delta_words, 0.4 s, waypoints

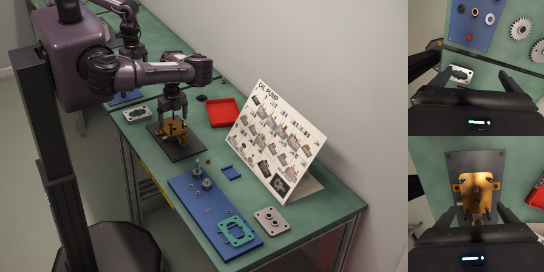R -130 1181 1544, 0 100 0, 85 0 53, 98. L -315 1104 1811, 0 100 0, 74 0 67, 110. Base. Camera 1256, 0 63 77, 100 0 0

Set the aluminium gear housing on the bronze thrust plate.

R right 32 up 35 near 79 ccw 8 close 43 L right 6 down 35 near 51 cw 43 B500500500
